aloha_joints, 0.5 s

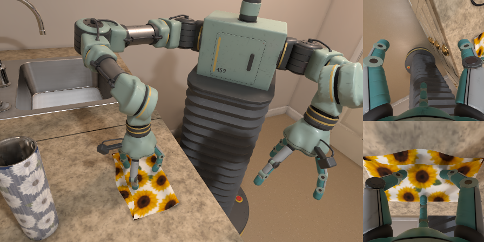R joints 97 32 -105 95 -113 93 19, 524 -159 22, 0 1 -100, -96 -26 0, 76, tips 0 -46 146, 39 23 146, -40 23 146. L joints 92 48 -78 113 -124 114 -16, 477 201 132, 13 -12 -98, 70 -69 18, 142, tips 0 82 147, 71 -41 146, -71 -41 147. Torso joints 371. Camera 947 63 547, -79 -22 -58, -33 94 10
[1.614, 0.830, -1.354, 1.980, -2.167, 1.982, -0.278, 1.00, 0.000, 0.082, 0.147, 0.071, -0.041, 0.146, -0.071, -0.041, 0.147, 1.687, 0.562, -1.832, 1.660, -1.972, 1.622, 0.327, 0.53, 0.000, -0.046, 0.146, 0.039, 0.023, 0.146, -0.040, 0.023, 0.146, 0.371]

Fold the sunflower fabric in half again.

[1.614, 0.828, -1.356, 1.974, -2.167, 1.982, -0.282, 1.00, 0.000, 0.083, 0.147, 0.070, -0.041, 0.147, -0.070, -0.040, 0.147, 1.652, 0.571, -1.823, 1.684, -2.005, 1.614, 0.480, 0.54, 0.000, -0.046, 0.146, 0.040, 0.023, 0.146, -0.039, 0.023, 0.146, 0.371]
